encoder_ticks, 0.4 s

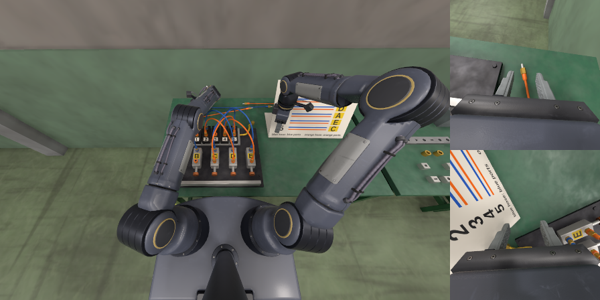R joints 8 35 10 89 -34 64 -49, 506 -263 144, -3 -8 -100, -92 38 0, 59. L joints -15 86 -19 32 -47 87 -61, 654 233 51, -6 77 -64, 100 7 0, 42. Torso joints 569. Base. Head 0 60. Camera 41 -1 716, 50 0 -87, 0 -100 0
2133,2442,2159,3063,1660,2771,1490,59,1877,3028,1826,2417,1510,3039,1351,42,569,0,0,2048,2047,2731

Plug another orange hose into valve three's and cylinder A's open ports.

2133,2442,2159,3063,1660,2771,1490,59,1901,3050,1821,2420,1506,3005,1363,29,569,0,0,2048,2047,2730
